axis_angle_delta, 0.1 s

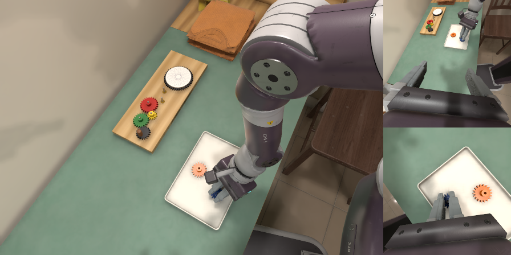R 340 -186 854, 34 33 -88, 70 -71 0, 15. L 430 123 1087, 7 -73 -68, -95 16 -27, 94. Base. Camera 349 -54 1542, 13 -41 -90, -98 -22 -5

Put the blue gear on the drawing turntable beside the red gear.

right position: -0.1 -0.1 0.0; gripper: 0.0
left position: 0.0 0.0 0.0
base: 0.0 0.0 0.0
